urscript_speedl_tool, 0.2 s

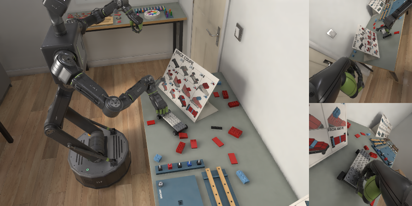R -4 1020 1014, 3 100 -3, 60 -4 -80, 0, tips 18 36 105, 18 58 107, 6 44 75, -10 40 66, -21 39 60. L -159 736 1528, 1 100 -1, -85 1 53, 0, tips 17 -42 106, 20 -51 108, 7 -45 64, -10 -42 57, -21 -42 52. Base. Camera 1061, -3 68 74, 100 5 0

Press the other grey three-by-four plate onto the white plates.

speedl(in_tool([0.003, 0.000, 0.022, 0.00, 0.00, 0.00]), a=5) # right
rq_move(253) # right
set_thumb([0.000, 0.000, 0.000]) # right
set_index([0.000, 0.000, 0.000]) # right
set_middle([0.000, 0.000, 0.000]) # right
set_ring([0.000, 0.000, 0.000]) # right
set_little([0.000, 0.000, 0.000]) # right
speedl(in_tool([-0.001, 0.002, 0.000, 0.00, 0.00, 0.00]), a=5) # left
rq_move(255) # left
set_thumb([0.000, 0.000, 0.000]) # left
set_index([0.000, 0.000, 0.000]) # left
set_middle([0.000, 0.000, 0.000]) # left
set_ring([0.000, 0.000, 0.000]) # left
set_little([0.000, 0.000, 0.000]) # left
set_base([0.000, 0.000, 0.00])
